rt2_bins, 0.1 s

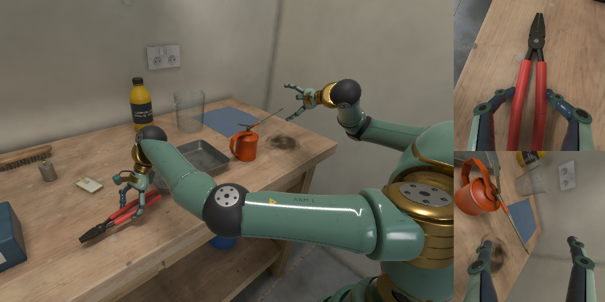R 453 -56 202, 91 1 -42, 41 -19 89, 83, tips 0 -50 97, 0 49 97. L 490 437 31, -11 48 -87, 98 22 0, 31, tips 0 22 95, 0 -19 96. Camera 56 543 447, 63 -58 -52, -65 -76 5

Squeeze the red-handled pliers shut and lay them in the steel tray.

0 128 128 128 128 128 128 0 128 128 128 128 128 128 129 127 141 129 128 126 208 128 126 127 128 130 126
